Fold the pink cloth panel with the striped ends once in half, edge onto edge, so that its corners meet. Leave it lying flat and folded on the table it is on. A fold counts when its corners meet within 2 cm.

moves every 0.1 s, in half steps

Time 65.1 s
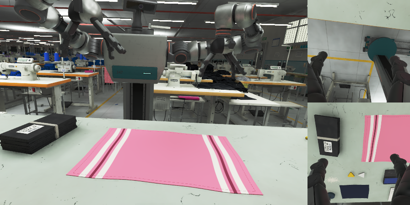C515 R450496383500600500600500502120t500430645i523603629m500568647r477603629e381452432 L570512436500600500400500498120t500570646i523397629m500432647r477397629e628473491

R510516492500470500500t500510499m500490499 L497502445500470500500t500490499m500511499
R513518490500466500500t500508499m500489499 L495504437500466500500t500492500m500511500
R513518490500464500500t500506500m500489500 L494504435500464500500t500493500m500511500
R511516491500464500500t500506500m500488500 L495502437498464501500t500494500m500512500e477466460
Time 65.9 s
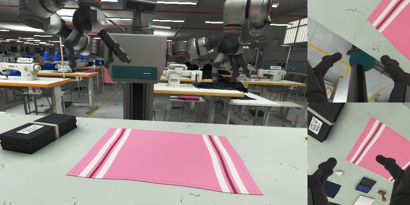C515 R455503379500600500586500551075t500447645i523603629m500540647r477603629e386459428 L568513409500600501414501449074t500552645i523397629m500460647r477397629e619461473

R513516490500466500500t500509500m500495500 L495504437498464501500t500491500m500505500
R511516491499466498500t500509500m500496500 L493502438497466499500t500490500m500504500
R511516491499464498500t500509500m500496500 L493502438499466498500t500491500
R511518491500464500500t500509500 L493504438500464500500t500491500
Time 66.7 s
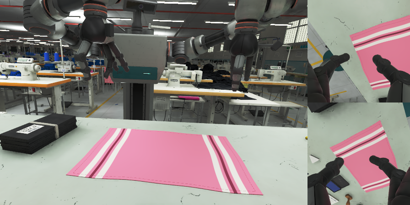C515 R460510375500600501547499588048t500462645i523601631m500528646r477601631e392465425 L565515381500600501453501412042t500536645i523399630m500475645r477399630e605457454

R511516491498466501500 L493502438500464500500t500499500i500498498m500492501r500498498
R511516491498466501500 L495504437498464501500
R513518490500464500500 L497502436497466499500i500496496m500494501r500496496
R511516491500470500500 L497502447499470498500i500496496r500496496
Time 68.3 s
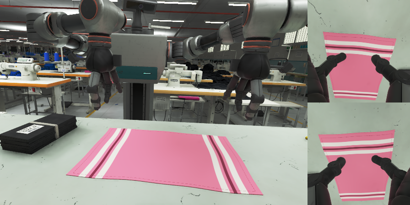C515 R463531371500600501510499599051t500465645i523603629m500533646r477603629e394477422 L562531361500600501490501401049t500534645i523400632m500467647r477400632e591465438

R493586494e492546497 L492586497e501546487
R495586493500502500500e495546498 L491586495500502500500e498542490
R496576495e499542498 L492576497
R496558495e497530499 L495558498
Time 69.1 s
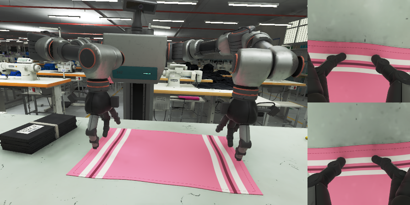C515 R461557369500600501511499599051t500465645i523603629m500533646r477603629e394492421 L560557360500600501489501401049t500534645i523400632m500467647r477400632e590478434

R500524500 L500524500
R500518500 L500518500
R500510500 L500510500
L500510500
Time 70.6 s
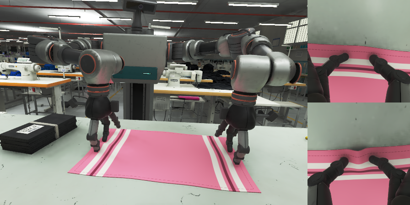C515 R461561369500600500511500599038t500471645i523603629m500527646r477603629e394494421 L560561360500600500489500401039t500530645i523401632m500473646r477401632e590480434

Rm500496500 Lt500496500
Rt500505500m500496500 Lt500496500m500504500
Rm500496500 Lt500496500
Rt500504500 Lt500496500m500504500
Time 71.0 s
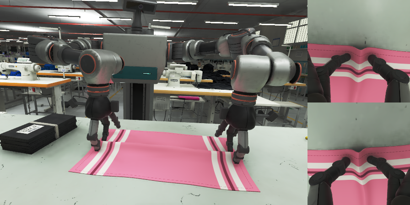C515 R461561369500600500511500599030t500475645i523603629m500523646r477603629e394494421 L560561360500600500489500401032t500527645i523401632m500477646r477401632e590480434

Rt500504500m500496500 Lt500496501m500504501
Rt500504501 Lt500496501
Rt500504501m500497501 L503508501502500499500t500496500m500504500
Rt500504501m500497501 Lt500495500m500505500
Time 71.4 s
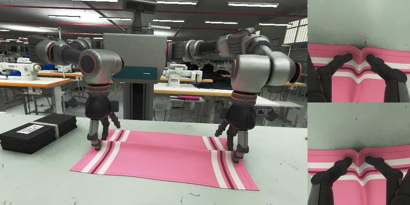C515 R461561369500600499511501599024t500478645i523603629m500520646r477603629e394494421 L560561360500600500489500401026t500524645i523401632m500480647r477401632e590480434

Rt500505500m500496500 L502508499t500495500m500505500
Rt500506500m500495500 Lt500495500m500505500
Rt500506500m500495500 Lt500495500m500505500
Rt500505500m500496500 Lt500495500m500505500
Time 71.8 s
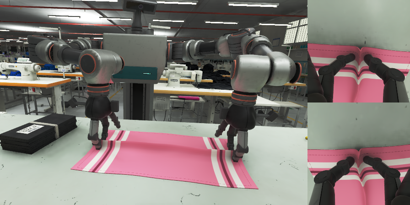C515 R461561369500600499511501599014t500484645i523603629m500515646r477603629e394494421 L560561360500600500489500401014t500519645i523401632m500486646r477401632e590480434

Rt500505500m500495500 Lt500495500m500505500
Rt500505500m500495500 Lt500496500m500505500
Lt500496500m500505500
Rt500504500m500496500 Lt500496500m500504500
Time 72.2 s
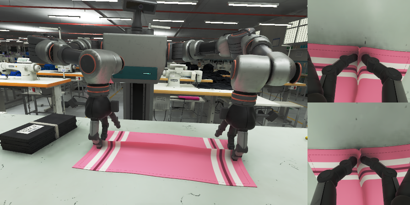C515 R461561369500600499511501599004t500489645i523603629m500510646r477603629e394494421 L560561360500600500489500401004t500514644i523401632m500492646r477401632e590480434

Rt500504500m500496500 Lt500496500m500504500
Rt500499500m500495500 Lt500496500m500505500
Rm500495500 Lt500496500
Rt500501500m500499500 Lt500499500m500501500
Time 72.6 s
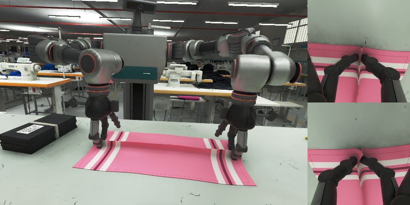C515 R461561369500600500511500599002t500488645i523603629m500508647r477603629e394494421 L560561360500600500489500401001t500512645i523401632m500494647r477401632e590480434

R499508498t500509497i500497502m500488495r500497502 L502508499t500491497i500498498m500513494r500498498
R499500498t500517493i500494505m500478488r500494505 L502500499t500483492i500501501m500524486r500501501
R500488500t500522489i500494505m500470481r500494505 L502488499t500478488i500504503m500532479r500504503
R501470497i500494505r500494505 L501470497i500506504r500506504
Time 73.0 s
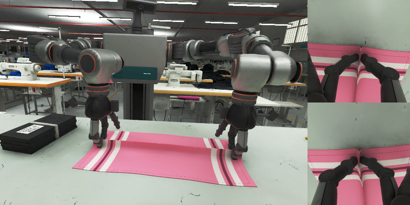C515 R461560369500600500511500599000t500490645i523598633m500508647r477598633e393493421 L560560360500600501489501401000t500511645i523403634m500494647r477403634e590479434

R500456496i500494505r500494505 L501456497i500506505r500506505
R499446492i500493505r500493505 L500446494t500479489i500507504r500507504
R499440487i500493504r500493504e508462499 L498440486i500507504r500507504e496488502
R498432479i500493504r500493504e513458499 L497434477i500507504r500507504e482474492
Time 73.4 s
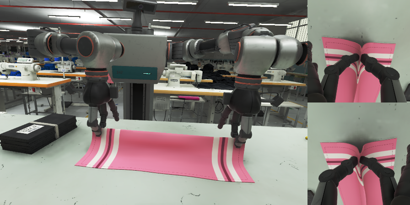C515 R461548367500600500511500599000t500491645i523591638m500508647r477591638e394487421 L560548358500600500489500401000t500511645i523412640m500494647r477412640e590476434

R495430474i500493504r500493504e519462499 L497432473i500507504r500507504e471466488
R495432467i500493504r500493504e524464501 L496430469i500507504r500507504
R496434465i500493504r500493504 L496436465i500506503r500506503
R498444464i500493503r500493503 L498444464i500504502
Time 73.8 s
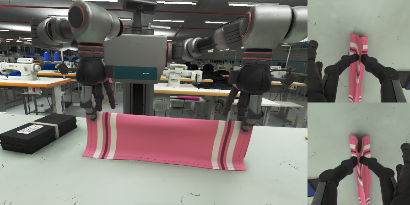C515 R460535362500600500511500599000t500491645i523584642m500508647r477584642e400479421 L559535353500600501489501401000t500511645i523418643m500494647r477418643e582470431

R498454468 L497452467i500503501r500503501
R496466476 L496466476
R498478484 L498480484
R499490492 L499492492
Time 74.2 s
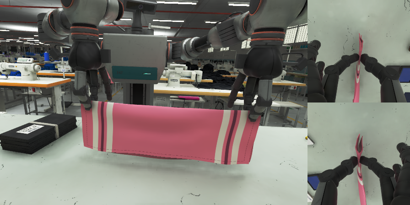C515 R460526355500600501511499599000t500491645i523578645m500508647r477578645e406476421 L559526346500600501489501401000t500511645i523422645m500494647r477422645e574470427

L501498497
hold
hold
hold
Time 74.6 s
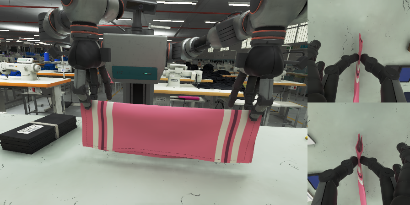C515 R460525355500600500511500599000t500491645i523578645m500508647r477578645e406476421 L559525345500600501489501401000t500511645i523422645m500494647r477422645e574470427

hold
hold
hold
hold
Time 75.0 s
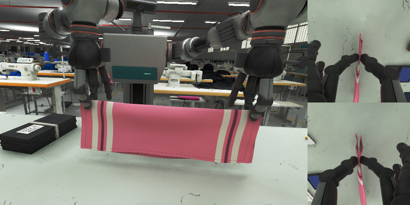C515 R460525355500600500511500599000t500491645i523578645m500508647r477578645e406476421 L559525345500600501489501401000t500511645i523422645m500494647r477422645e574470427

hold
hold
hold
hold
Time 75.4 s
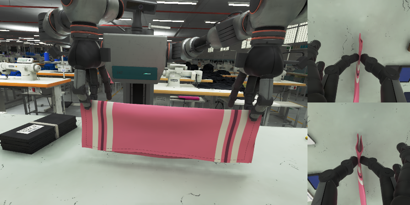C515 R460525355500600500511500599000t500491645i523578645m500508647r477578645e406476421 L559525345500600501489501401000t500511645i523422645m500494647r477422645e574470427

hold
hold
hold
hold
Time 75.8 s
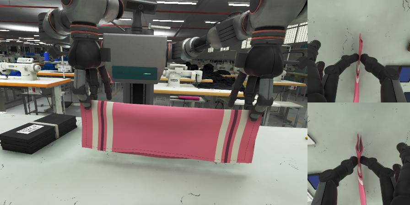C515 R460525355500600500511500599000t500491645i523578645m500508647r477578645e406476421 L559525345500600501489501401000t500511645i523422645m500494647r477422645e574470427

hold
hold
R501504508 L501502508
R501508517 L502506516
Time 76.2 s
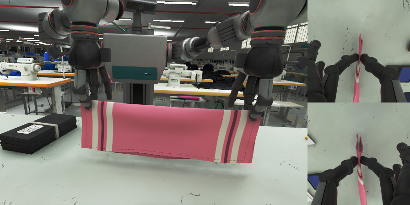C515 R460525355500600500511500599000t500491645i523578645m500508647r477578645e405476421 L559525346500600501489501401000t500511645i523422645m500494647r477422645e575469427

R503510529 L503510527
R505514537 L503516538
R503526544e463506500 L506526545
R505534548 L507534547
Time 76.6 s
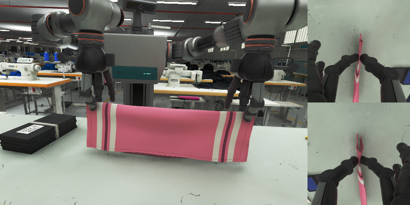C515 R461529363500600500511500599000t500491645i523578645m500508647r477578645e398477421 L560529354500600500489500401000t500511645i523422645m500494647r477422645e585467433

R506540550 L506540550
R504546550 L506544550
R503548549 L506546550
R505546548 L506548550
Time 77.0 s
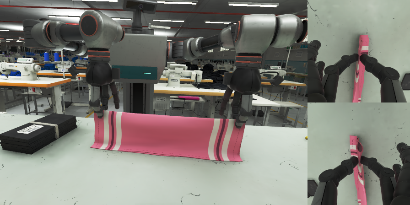C515 R462538373500600500511500599000t500491645i523578645m500508647r477578645e390482422 L561537363500600500489500401000t500511645i523422645m500494647r477422645e595469439

R506546550 L506548550e533506527
R506548550e478516505 L506548550
R505548548 L504546550
R505546548 L505544548
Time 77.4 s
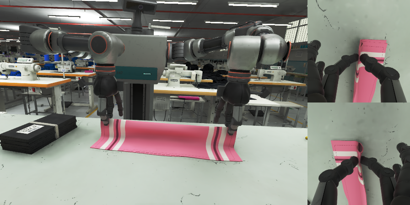C515 R463549384500600500511500599000t500491645i523578645m500508647r477578645e386486423 L562549376500600500489500401000t500511645i523422645m500494647r477422645e602471445

R504540546 L506540545
R504532542 L504532542
R502524532 L504524531e520518516
R500518522 L502516521e516520513
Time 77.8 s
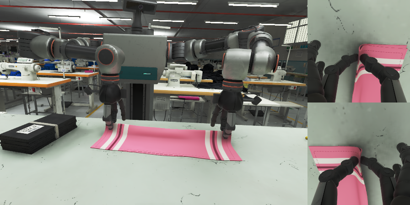C515 R464556393500600500511500599000t500491645i523578645m500508647r477578645e384490423 L563556384500600500489500401000t500511645i523422645m500494647r477422645e607474450

R500510511 L502510510
L502504504
R500498500
hold
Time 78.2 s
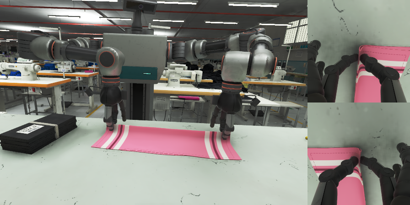C515 R464558395500600500511500599000t500491645i523578645m500508647r477578645e383491423 L563558386500600501489501401000t500511645i523422645m500494647r477422645e609476451

hold
hold
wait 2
Rt500518490i500501500m500472483r500501500 L500498500t500481490i500499500m500530481r500499500
R500498500t500502497i500508496m500490493r500508496 Lt500497497i500492496m500511493r500492496
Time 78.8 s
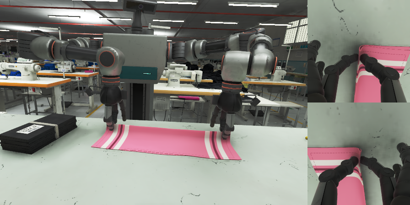C515 R464558395500600500511500599000t500491645i523578645m500508647r477578645e383491423 L563558386500600501489501401000t500511645i523422645m500494647r477422645e609476451

R500496500t500476502i500518490m500521501r500518490 L500498500t500523501i500483491m500478500r500483491
R500496500t500465501i500518489m500537501r500518489 L500496500t500532501i500482488m500461500r500482489
R500494500t500465501i500513491m500542501r500513491 L500494500t500533501i500484488m500457500r500486490
R500490500t500474499i500510492m500527499r500510492 L500490500t500525499i500491492m500472499
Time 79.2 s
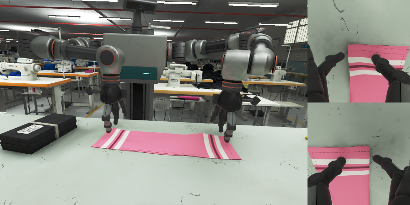C515 R464556395500600500511500599062t500461646i523596634m500541647r477596634e383490423 L563556386500600501489501401062t500539646i523404635m500459647r477405635e609475451

R500480500m500512499 L500480500i500491492m500488499r500495496
R499468498i500505496r500505496 L499468498
R499452492 L499450492r500496497
R498438486 L498436486i500496496r500496496
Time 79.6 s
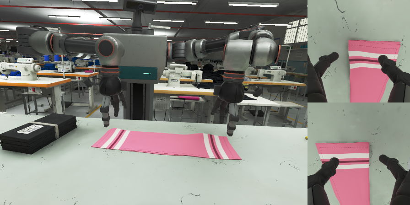C515 R464548394500600500511500599079t500451645i523602629m500548647r477602629e383487423 L563548384500600501489501401078t500549645i523399631m500452647r477401632e609473451

R499426477 L497428477r500496497
R498422470 L497422471i500497497
R497424467 L497424467
R496432465e515460500 L496432465
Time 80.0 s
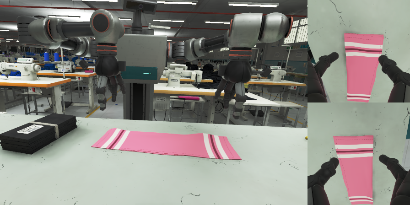C515 R463533388500600500511500599079t500451645i523603629m500548647r477603629e385479424 L562533379500600501489501401079t500549645i523400631m500452647r477398629e605468449

R497446471e513466501 L497448471
R498462479e510476502 L498462479
R500480489 L500480489
hold
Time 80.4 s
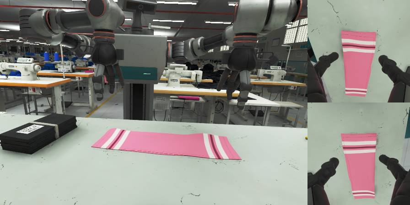C515 R463525383500600501511499599079t500451645i523603629m500548647r477603629e387473424 L562524374500600501489501401079t500549645i523400631m500452647r477398629e602465447

hold
hold
hold
hold
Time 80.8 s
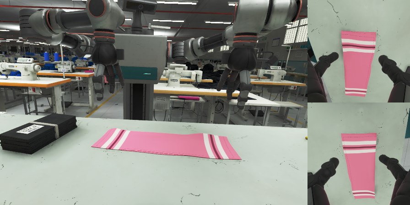C515 R463524383500600500511500599079t500451645i523603629m500548647r477603629e387473424 L562524374500600501489501401079t500549645i523400631m500452647r477398629e602464447

hold
hold
hold
hold
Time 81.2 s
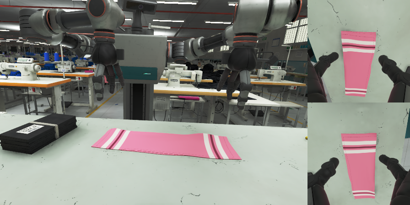C515 R463524383500600500511500599079t500451645i523603629m500548647r477603629e387473424 L562524374500600501489501401079t500549645i523400631m500452647r477398629e602465447

done
